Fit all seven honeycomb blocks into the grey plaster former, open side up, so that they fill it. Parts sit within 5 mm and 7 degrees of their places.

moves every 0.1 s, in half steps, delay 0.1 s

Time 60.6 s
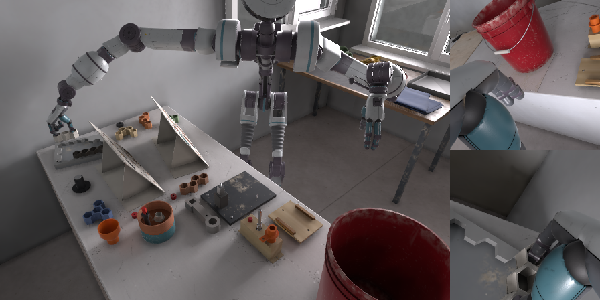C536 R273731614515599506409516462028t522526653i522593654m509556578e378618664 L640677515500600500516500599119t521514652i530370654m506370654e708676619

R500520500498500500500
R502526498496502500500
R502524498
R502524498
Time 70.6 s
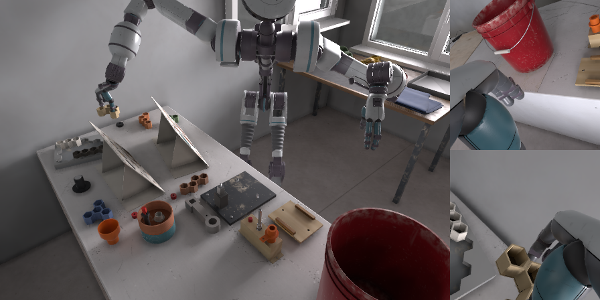C536 R332702632500600500423500564042t521516653i522601655m509555578e398572689 L640677515500600500516500599119t521514652i530370654m506370654e708676619

R481490477500538500500
R481490477500538500500
R481494477502538500500
R479498479502538500500e471546477
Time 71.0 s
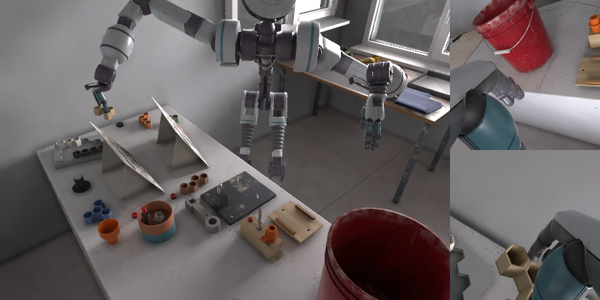C536 R329700627500600500444500583042t521516653i522601655m509555578e393578684 L640677515500600500516500599119t521514652i530370654m506370654e708676619

R479500479500538500500
R479502477500538500500
R479502479502538498500
R479504479500538500500
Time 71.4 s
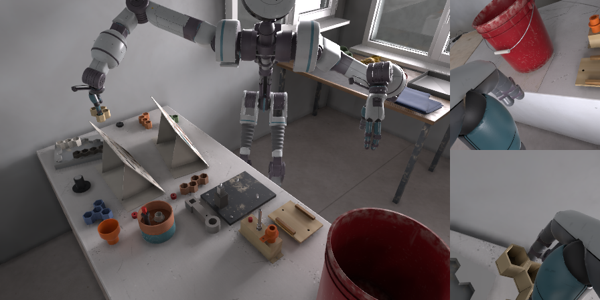C536 R324701623500600500469500595042t521516653i522601655m509555578e387588678 L640677515500600500516500599119t521514652i530370654m506370654e708676619

R479508479500538500500
R481512479500538500500t503527496
R479516477500538500500
R479522477500538500500
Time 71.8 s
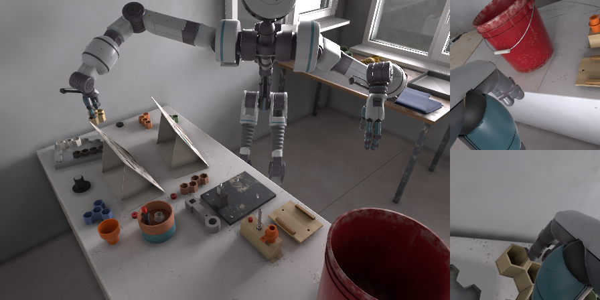C536 R320703618500600500497500600042t522516653i522601655m509555578e382598671 L640677515500600500516500599119t521514652i530370654m506370654e708676619

R479530479502538500500
R481538479502538500500
R481552477500538500500
R481566477500536502500
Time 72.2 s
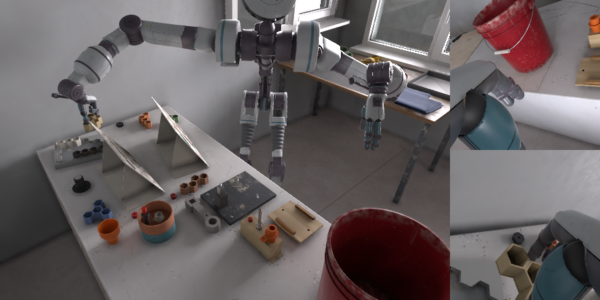C536 R316711614500600500525500597042t522516653i522601655m509555578e378613663 L640677515500600500516500599119t521514652i530370654m506370654e708676619

R487578483500528502500
R492580492500518500500
R496566498500510500500
R498548500500504502500
